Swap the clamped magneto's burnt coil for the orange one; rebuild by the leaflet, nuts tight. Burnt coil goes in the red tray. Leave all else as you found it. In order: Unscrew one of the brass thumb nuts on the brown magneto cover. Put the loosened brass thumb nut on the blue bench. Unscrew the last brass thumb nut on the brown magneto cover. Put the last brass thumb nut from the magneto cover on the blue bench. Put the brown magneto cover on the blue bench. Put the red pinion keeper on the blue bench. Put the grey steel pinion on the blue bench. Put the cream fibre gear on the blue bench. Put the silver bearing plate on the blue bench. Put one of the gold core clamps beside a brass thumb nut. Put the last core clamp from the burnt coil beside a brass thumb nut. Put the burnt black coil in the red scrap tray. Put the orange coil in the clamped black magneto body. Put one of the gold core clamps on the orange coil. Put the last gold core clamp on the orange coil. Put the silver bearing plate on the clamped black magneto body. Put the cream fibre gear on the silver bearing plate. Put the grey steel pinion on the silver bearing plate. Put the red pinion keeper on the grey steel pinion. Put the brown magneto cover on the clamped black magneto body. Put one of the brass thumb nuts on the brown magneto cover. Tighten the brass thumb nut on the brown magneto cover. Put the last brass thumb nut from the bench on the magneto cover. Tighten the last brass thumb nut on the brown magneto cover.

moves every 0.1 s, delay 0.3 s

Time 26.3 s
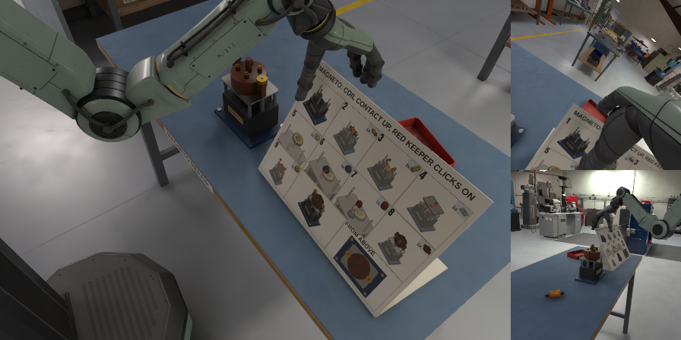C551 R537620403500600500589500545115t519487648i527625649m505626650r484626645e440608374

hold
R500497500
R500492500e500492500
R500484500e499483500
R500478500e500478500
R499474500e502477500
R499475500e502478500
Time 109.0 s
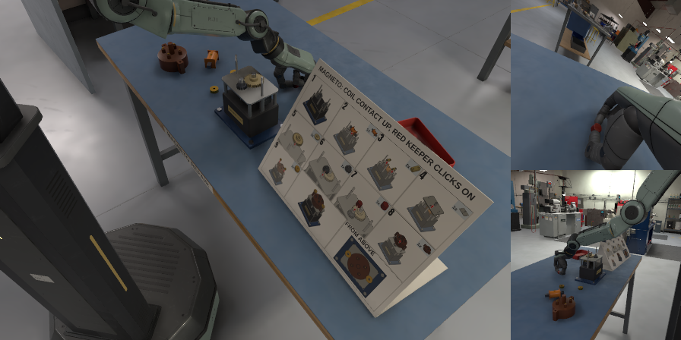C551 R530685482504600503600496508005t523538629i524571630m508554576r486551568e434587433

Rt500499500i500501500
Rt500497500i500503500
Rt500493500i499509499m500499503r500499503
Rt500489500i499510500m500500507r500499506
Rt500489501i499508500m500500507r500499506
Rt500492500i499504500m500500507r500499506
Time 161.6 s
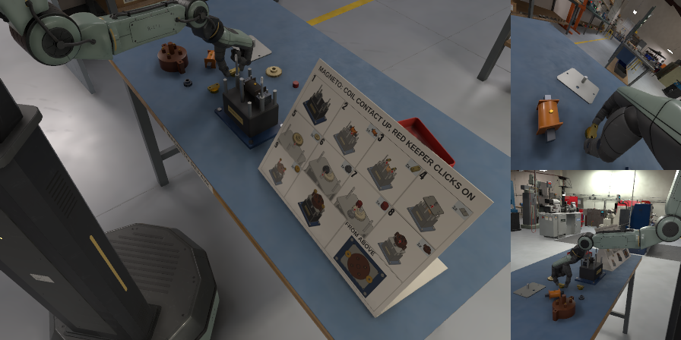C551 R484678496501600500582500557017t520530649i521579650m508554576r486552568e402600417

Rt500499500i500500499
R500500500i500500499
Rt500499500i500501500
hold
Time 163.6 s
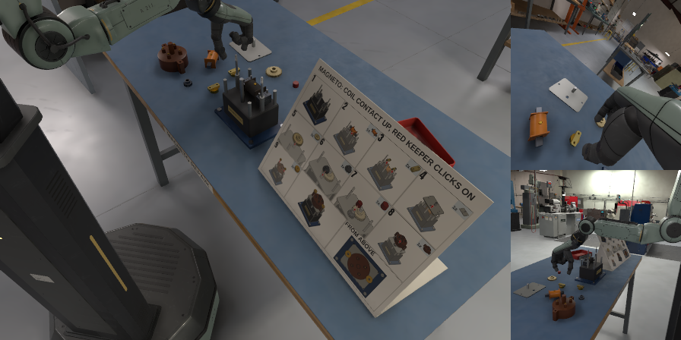C551 R484658494504600496582499557032t519521649i519591650m508553590r486548580e399600415

R511467464494500498500
R513475458494500498500
R514482455495501497500
R514489454495501497500
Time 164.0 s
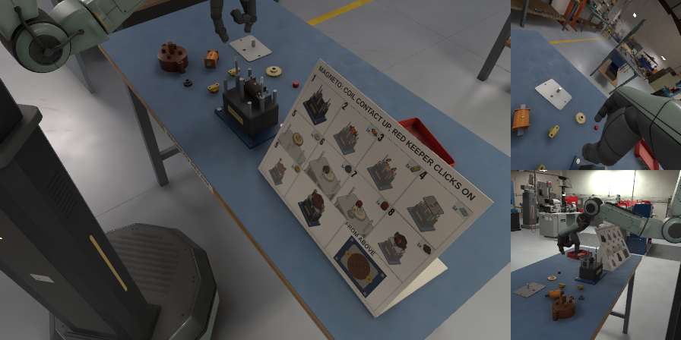C551 R488639483509599490582499557032t519521649i519591650m508553590r486548580e398600413

R513496456495500498500
R511504463496500498500
R509510471497500498500
R506516481497500498500
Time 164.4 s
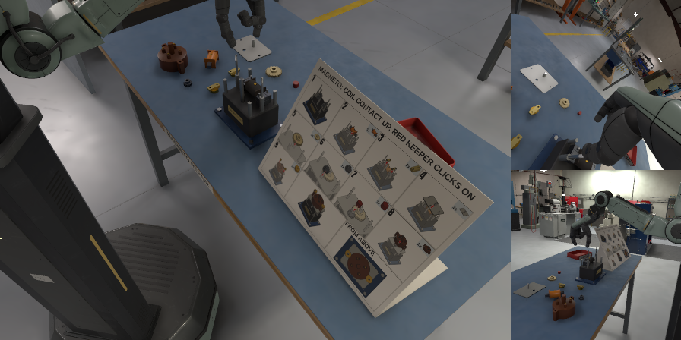C551 R493632465512598484582499557032t519521649i519591650m508553590r486548580e395601409

R503518490497500498500
R501514496
R500509499
hold
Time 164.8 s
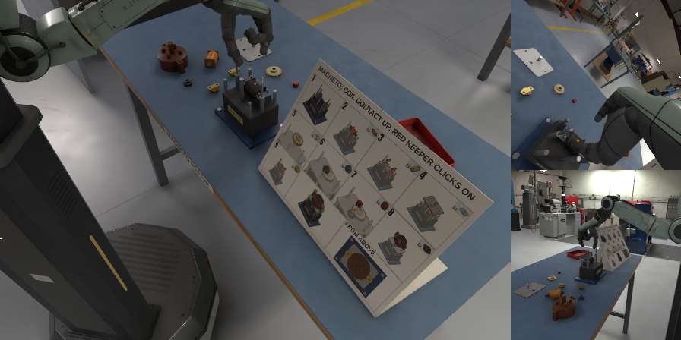C551 R497636452515597479582500557032t519521649i519591650m508553590r486548580e391601407

R500502500
hold
hold
hold
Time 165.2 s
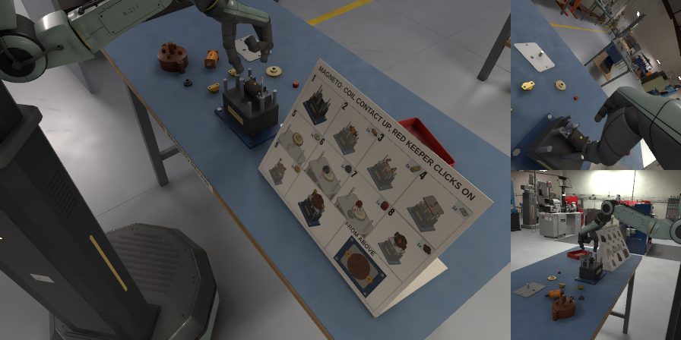C551 R497640451515596478582500557032t519521649i519591650m508553590r486548580e390601406

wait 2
R499505500t500504500i500497500
R499511500t500505500i500495500
R500518500t500505500
R500523500t500501500i500500501
R499527500t500504499i501495499m500500499r500500499
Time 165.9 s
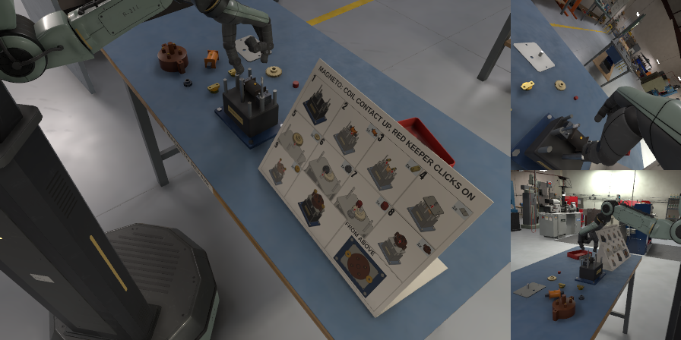C551 R497641451516596478582500557031t519522649i519591650m508553590r486548580e390601406

R500527500500500499500t500511498i501488498m500500496r500500497
R500522500t501518496i502481496r500500496
R499515500t501515497i502485497m500500496r500500496
R499509500t500491502i499508502m500500503r500500503
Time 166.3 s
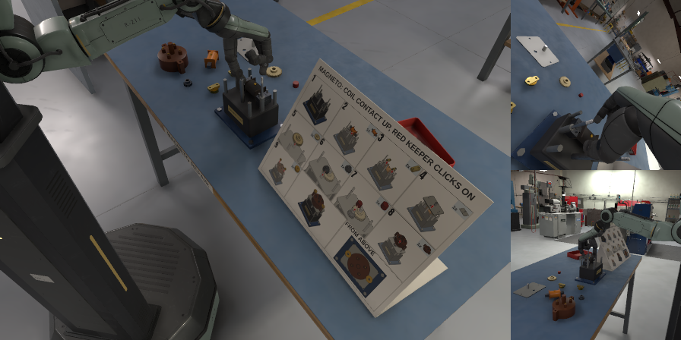C551 R497651451515596477582500557023t520527648i520587650m508553589r486548579e389601406

Rt500489502i498510502
Rt501489502i499510502m500500503
Rt500496500i499504500m500500502
Rt500499500i500499500
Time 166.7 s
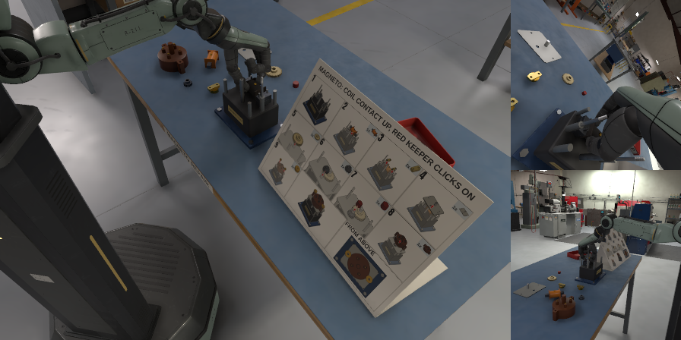C551 R497656451517596478582499557012t519534647i521579649m508552586r486548576e389601406

R499499499t499501500
Ri500498500
hold
hold
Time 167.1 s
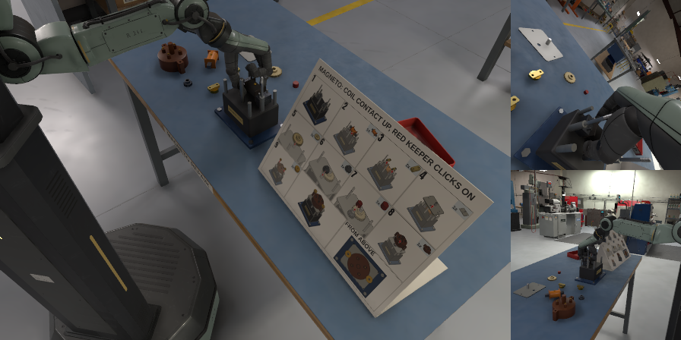C551 R497658451516596478582500557025t520526649i519587650m508552590r486548580e388601406

Rt499504500i500495500
Rt499506500i501493500
Ri501493500
Rt500505500i501493500
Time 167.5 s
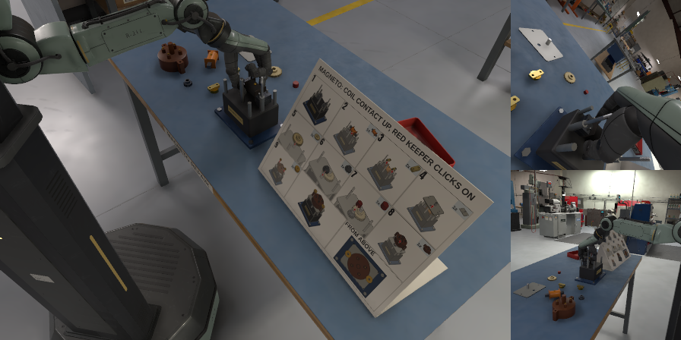C551 R497658451516596478582500557023t520526649i520586650m508552590r486548580e388601405

Rt500505500i500498500
Rt501506498i501492498m500500499
Rt502516495i503483494m500500497r500500497
Rt503525491i505473490m500499496r500500496
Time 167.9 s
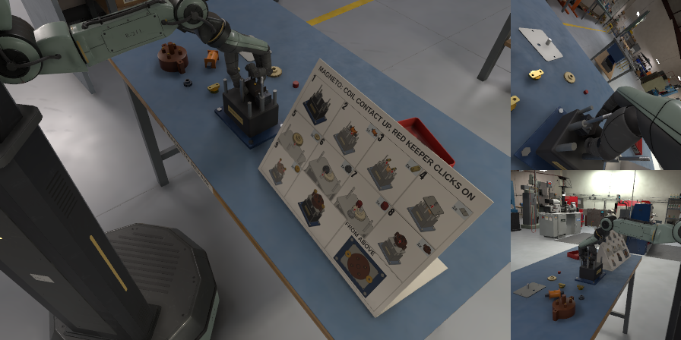C551 R497658451516596478582500557015t519532649i520580651m508552590r486548580e388601405

Rt503528491i505471490m500500496
Rt502527491i504472490m500500496r500500497
Rm500500496r500500497
Rm500500496r500500497
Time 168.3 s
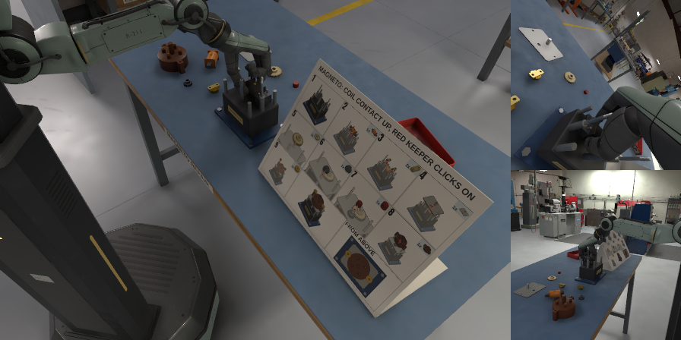C551 R497658451516596478582500557012t520534648i521578650m508552587r486548577e388601405

Rm500500496r500501497
Rm500500496r500501497
hold
R499498500m500501497r500501497
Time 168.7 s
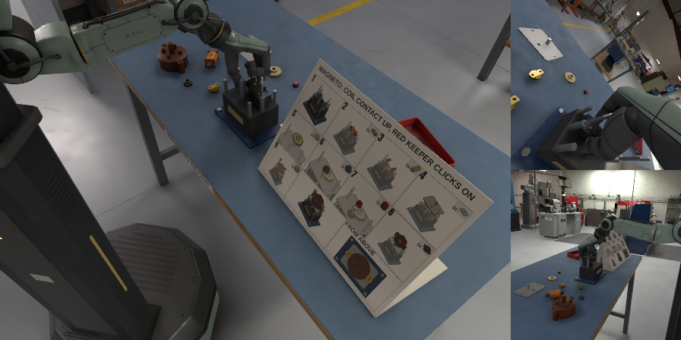C551 R497658451516596478582500557012t520534648i521578650m508552582r486548573e388601405

hold
hold
Rm500501499r500502499
hold
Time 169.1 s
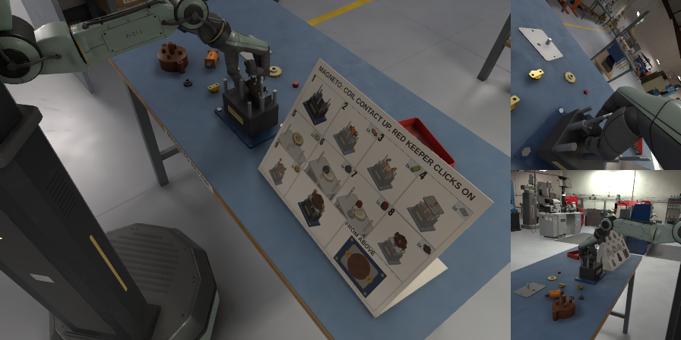C551 R497658451516596478582500557012t520534648i521578650m508553578r486550570e388601405

hold
R499495501
R499491501
R499488501
R499488501
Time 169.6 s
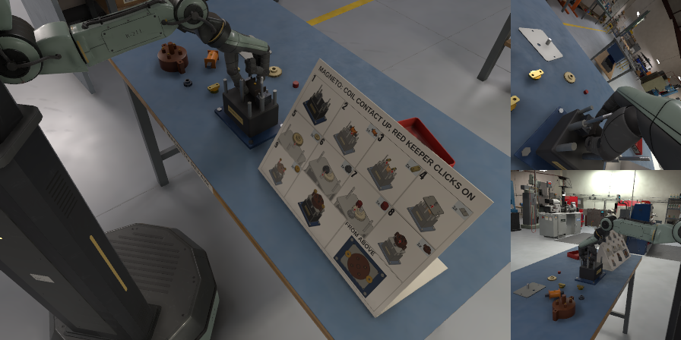C551 R497658451516596478582500557013t520534648i521578650m508554576r486552568e388601405

R499488501
R500488500
R500487500
R500487500
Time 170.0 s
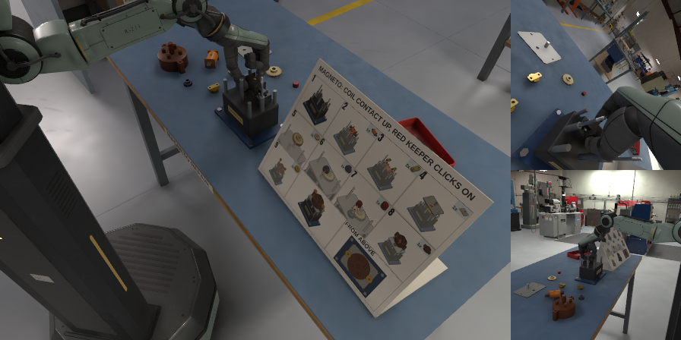C551 R497654451516596478582499557013t519534648i521578650m508554576r486552568e388601405

R500487500
R500487500
R500488500
R500489500
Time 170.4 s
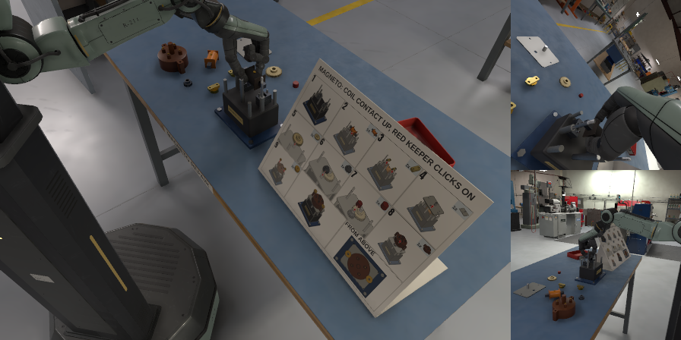C551 R497649451516596478582499557013t519534648i521578650m508554576r486552568e388601406

R500493500
hold
hold
hold
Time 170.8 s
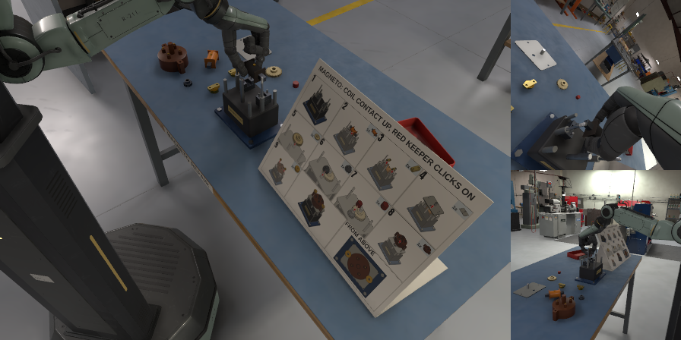C551 R497644451516596478582499557013t519534648i521578650m508554576r486552568e389601406

hold
R500500500
R501500500
hold
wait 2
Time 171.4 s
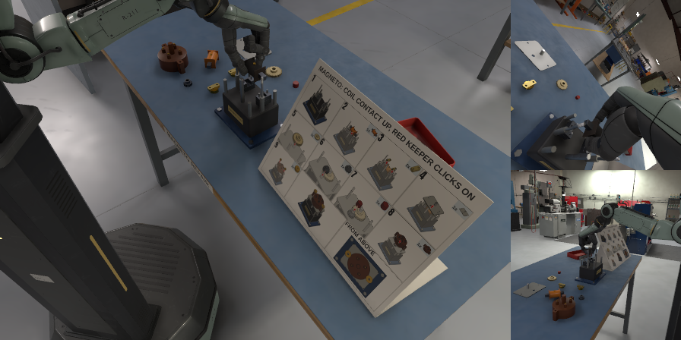C551 R497643451516596478582500557013t519534648i521578650m508554576r486552568e389601406

R501485500499504499500
R503470499498508499500t504526492
R511460498498512498500
R519456495498514498500
R528456493497515498500
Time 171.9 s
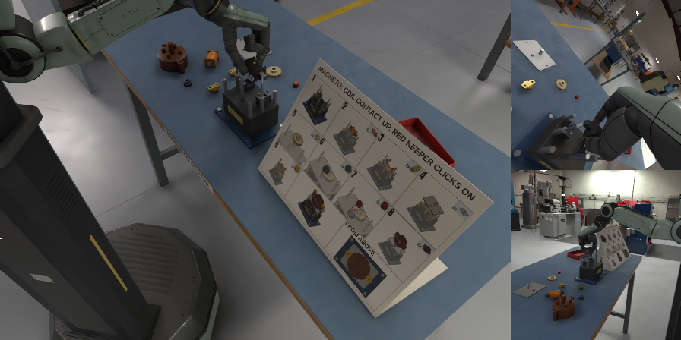C551 R498641451516596477583499555013t519534648i521578650m508554576r486552568e390601406

R536461490497515498500
R542468488497514498500
R545473487497512498500
R547478486497511497500
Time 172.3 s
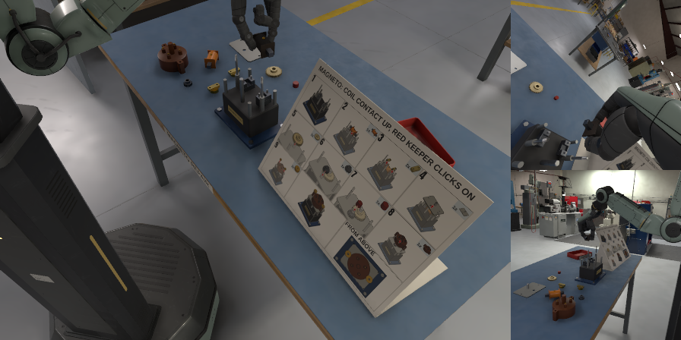C551 R505623449514595471593498538013t520534648i521577650m508554576r486552568e401600412

R548482485498511497500
R549486485498510498500
R550488485498509498500
R550490485498508497500
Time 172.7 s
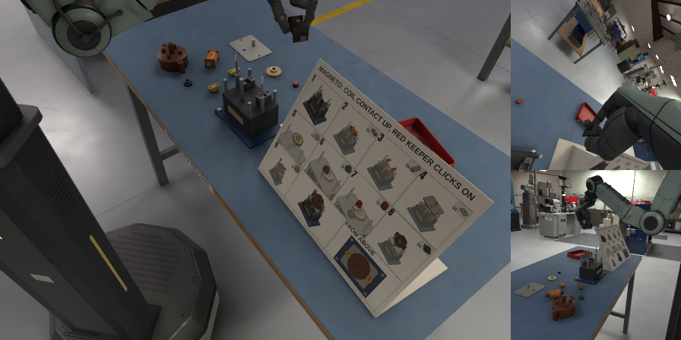C551 R525611443510593465598496519013t520534648i521577650m508554576r486552568e420595420

R550492485498508497500
R550495485498507497500
R550496485499507498500
R548497486499506498500
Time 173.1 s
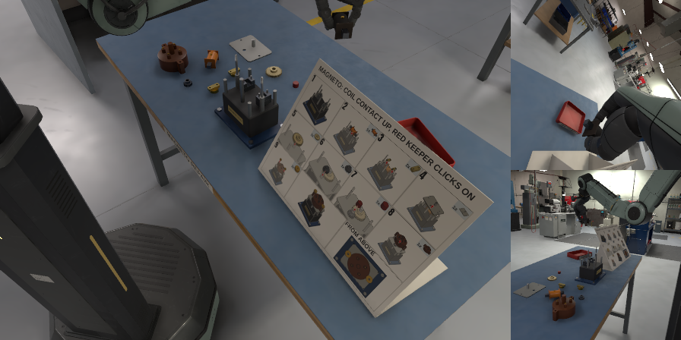C551 R544606436507592462600495506013t521534648i521577650m508554576r486552568e439587424

R545498487499505497500
R539499488499505497500
R533498490499505497500
R527499492499505498500
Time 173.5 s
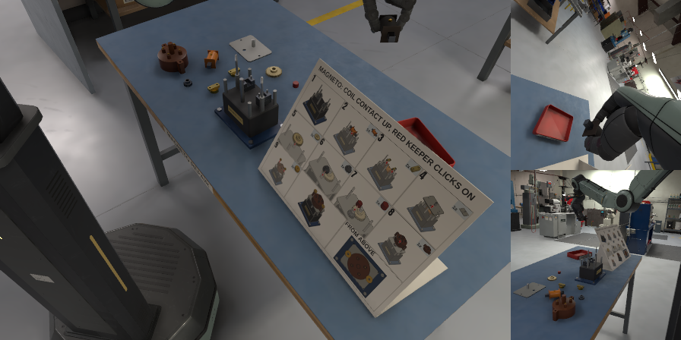C551 R569604429503591459600493493013t521534648i521577650m508554576r486552568e457574426

R522499494500504498500
R516499496500502498500
R509500498t501527491
R503500499
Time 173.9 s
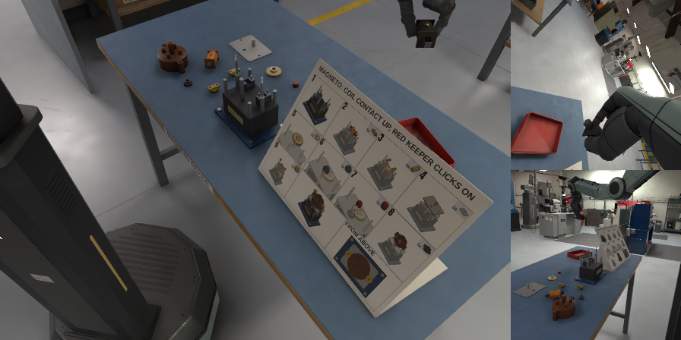C551 R584604424501590457598491484013t521534648i521577650m508554576r486552568e470560427

R501499500500500499500
hold
hold
hold
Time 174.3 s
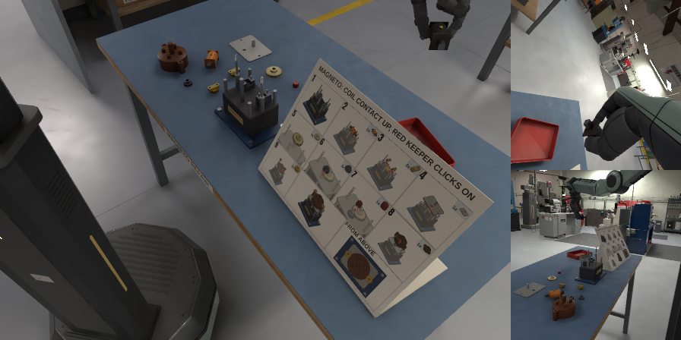C551 R589604422501590457598490482013t520534648i521577650m508554576r486552568e474554427

R500499500
hold
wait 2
R499500500
R499503500e500503500
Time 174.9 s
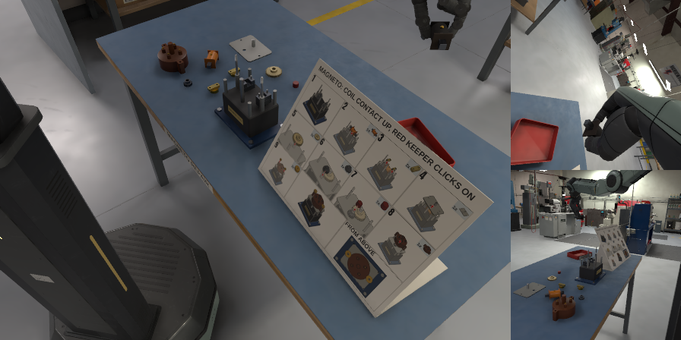C551 R589604422502590457598489482013t520534648i521577650m508554576r486552568e474554427

R500507500e501508500
R500512500e501513501
R499516500e500517500
R499520500e500518500
R500523500e501518501
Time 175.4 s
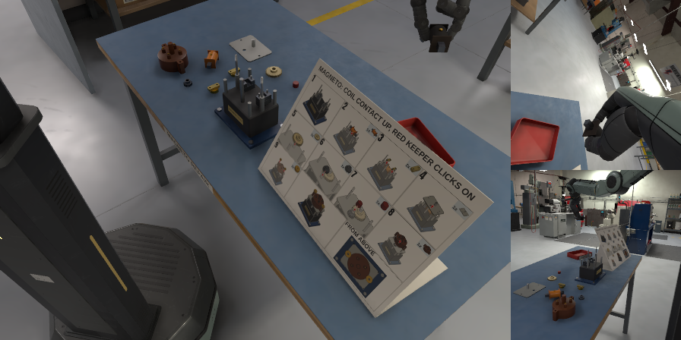C551 R589605422502590457598489482013t520534648i521577650m508554576r486552568e474555427

R500521500e501519501
R499518500e500520500
R499516500e500518500
R499515500e501517501
